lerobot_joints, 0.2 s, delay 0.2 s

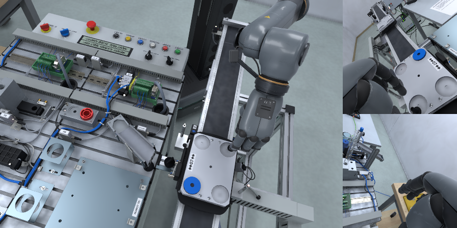R joints 95 45 -60 82 -111 88 -125, 606 3 1234, 0 0 -100, 100 0 0, 96, tips 17 -13 122, 29 106 124, 6 107 125, -18 107 121. L joints -13 65 27 83 49 -65 27, 414 759 1004, 0 0 -100, -70 -72 0, 17, tips 17 -23 124, 26 -69 125, 6 -44 75, -13 -40 67. Torso joints 713. Camera 710 878 1514, -31 -42 -85, -87 49 8
{"right_j1.pos": 95.2, "right_j2.pos": 45.4, "right_j3.pos": -60.2, "right_j4.pos": 82.3, "right_j5.pos": -110.7, "right_j6.pos": 87.6, "right_j7.pos": -124.6, "right_grip.pos": 100, "right_thumb_x.pos": 16.8, "right_thumb_y.pos": -12.7, "right_thumb_z.pos": 121.9, "right_index_x.pos": 29.1, "right_index_y.pos": 105.9, "right_index_z.pos": 123.5, "right_middle_x.pos": 5.6, "right_middle_y.pos": 107.0, "right_middle_z.pos": 124.6, "right_ring_x.pos": -18.0, "right_ring_y.pos": 106.8, "right_ring_z.pos": 121.1, "left_j1.pos": -13.4, "left_j2.pos": 65.0, "left_j3.pos": 26.6, "left_j4.pos": 82.6, "left_j5.pos": 48.6, "left_j6.pos": -64.9, "left_j7.pos": 26.6, "left_grip.pos": 17, "left_thumb_x.pos": 17.3, "left_thumb_y.pos": -23.4, "left_thumb_z.pos": 124.0, "left_index_x.pos": 25.5, "left_index_y.pos": -68.9, "left_index_z.pos": 125.1, "left_middle_x.pos": 5.6, "left_middle_y.pos": -44.0, "left_middle_z.pos": 75.2, "left_ring_x.pos": -13.1, "left_ring_y.pos": -40.2, "left_ring_z.pos": 67.2, "t1.pos": 713.0}

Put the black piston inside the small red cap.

{"right_j1.pos": 95.2, "right_j2.pos": 45.4, "right_j3.pos": -60.2, "right_j4.pos": 82.3, "right_j5.pos": -110.7, "right_j6.pos": 87.6, "right_j7.pos": -124.6, "right_grip.pos": 100, "right_thumb_x.pos": 16.8, "right_thumb_y.pos": -12.7, "right_thumb_z.pos": 121.9, "right_index_x.pos": 29.1, "right_index_y.pos": 105.9, "right_index_z.pos": 123.5, "right_middle_x.pos": 5.6, "right_middle_y.pos": 107.0, "right_middle_z.pos": 124.6, "right_ring_x.pos": -18.0, "right_ring_y.pos": 106.8, "right_ring_z.pos": 121.1, "left_j1.pos": -13.2, "left_j2.pos": 64.7, "left_j3.pos": 26.2, "left_j4.pos": 82.4, "left_j5.pos": 48.3, "left_j6.pos": -64.4, "left_j7.pos": 26.6, "left_grip.pos": 15, "left_thumb_x.pos": 17.3, "left_thumb_y.pos": -25.4, "left_thumb_z.pos": 124.0, "left_index_x.pos": 25.5, "left_index_y.pos": -67.4, "left_index_z.pos": 125.1, "left_middle_x.pos": 5.6, "left_middle_y.pos": -44.1, "left_middle_z.pos": 75.5, "left_ring_x.pos": -13.1, "left_ring_y.pos": -40.2, "left_ring_z.pos": 67.3, "t1.pos": 713.0}
